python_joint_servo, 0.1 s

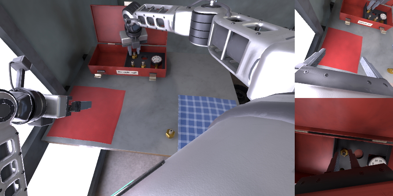R joints 73 29 -85 46 -108 66 -144, 635 -308 54, 25 -8 -97, -29 -96 1, 28. L joints 19 4 -29 125 17 -104 2, 416 31 153, 45 -35 -82, -61 -79 0, 110. Torso joints 460. Base. Head -33 55. Camera 101 -39 502, 48 -31 -82, -54 -84 0
right.servo_j([1.281, 0.515, -1.476, 0.795, -1.880, 1.145, -2.512])
right.gripper.move(0.028)
left.servo_j([0.334, 0.062, -0.499, 2.189, 0.294, -1.820, 0.032])
left.gripper.move(0.110)
torso.move(0.460)
base.move(0.000, 0.000, 0.000)
head.move(-0.576, 0.959)

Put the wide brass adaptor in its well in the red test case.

right.servo_j([1.304, 0.532, -1.475, 0.830, -1.878, 1.174, -2.500])
head.move(-0.575, 0.959)
